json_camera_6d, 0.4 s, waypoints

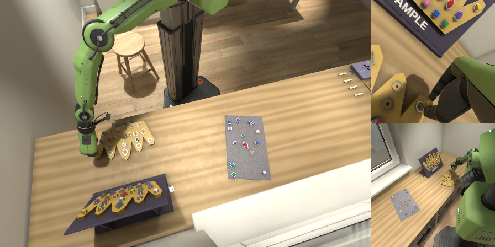R -418 125 851, -26 38 89, 8 92 -37, 4, tips 15 34 125, 16 60 126, 7 44 67, -10 41 60. Base. Camera 882, 0 -42 -91
{"arm": {"position": [-0.418, 0.125, 0.851], "rotation": [0.962, 0.023, 0.271, 0.083, 0.924, -0.373], "gripper": 0.004, "thumb": [0.015, 0.034, 0.125], "index": [0.016, 0.060, 0.126], "middle": [0.007, 0.044, 0.067], "ring": [-0.010, 0.041, 0.060]}, "base": [0.000, 0.000, 0.000]}

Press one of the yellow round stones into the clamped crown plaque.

{"arm": {"position": [-0.420, 0.127, 0.853], "rotation": [0.956, 0.117, 0.269, 0.003, 0.914, -0.407], "gripper": 0.000, "thumb": [0.015, 0.039, 0.123], "index": [0.016, 0.055, 0.125], "middle": [0.006, 0.044, 0.067], "ring": [-0.010, 0.041, 0.060]}, "base": [0.000, 0.000, 0.000]}
